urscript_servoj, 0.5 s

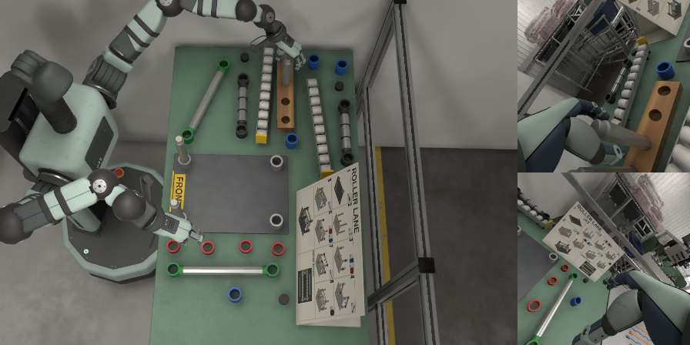R joints 170 28 43 93 65 -36 -32, 477 -216 353, 0 0 -100, 100 0 0, 81, tips 13 -11 103, 20 89 104, 5 89 105, -9 33 55. L joints 141 51 30 67 45 -28 -71, 585 465 163, 0 -1 -100, -100 9 0, 46, tips 13 -10 105, 20 -68 106, 6 -68 105, -9 -34 55. Torso joints 655. Base. Camera 739 -514 1656, -9 36 -93, 96 28 2
servoj([2.9657, 0.4901, 0.7533, 1.6271, 1.1275, -0.6207, -0.5652]) # right
rq_move(0) # right
set_thumb([0.013, -0.011, 0.103]) # right
set_index([0.020, 0.089, 0.104]) # right
set_middle([0.005, 0.089, 0.105]) # right
set_ring([-0.009, 0.033, 0.055]) # right
servoj([2.4594, 0.8843, 0.5298, 1.1702, 0.7803, -0.4958, -1.2420]) # left
rq_move(109) # left
set_thumb([0.013, -0.010, 0.105]) # left
set_index([0.020, -0.068, 0.106]) # left
set_middle([0.006, -0.068, 0.105]) # left
set_ring([-0.009, -0.034, 0.055]) # left
set_torso([0.655])
set_base([0.000, 0.000, 0.0000])

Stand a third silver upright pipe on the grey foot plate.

set_thumb([0.013, -0.010, 0.103]) # right
rq_move(197) # left
set_thumb([0.013, -0.025, 0.105]) # left
set_index([0.020, -0.053, 0.106]) # left
set_middle([0.006, -0.053, 0.105]) # left
set_base([0.000, 0.000, -0.0001])
